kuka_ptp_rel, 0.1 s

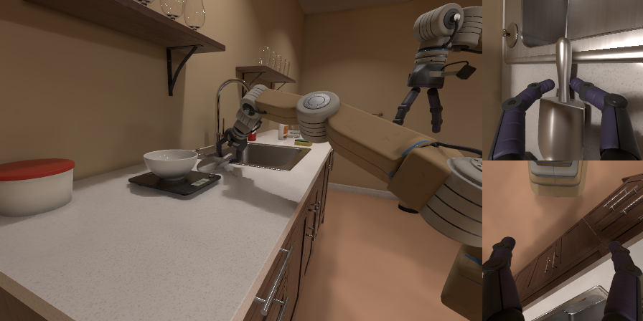R joints 168 -18 -129 59 26 96 168, 279 55 1095, 0 0 -100, 0 100 0, 126, tips 0 -74 146, 0 74 147. L joints 118 3 119 30 51 17 -94, 721 427 941, 68 14 -72, -49 -64 -59, 21, tips 0 19 145, 0 -19 146. Torso joints 312. Camera -121 669 1137, 91 -34 -23, -34 -94 3

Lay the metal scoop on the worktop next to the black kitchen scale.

L: PTP_REL {A1 2.19, A2 -2.05, A3 -2.28, A4 4.13, A5 2.13, A6 -1.75, A7 -0.41}
L: GRIP(21.2)
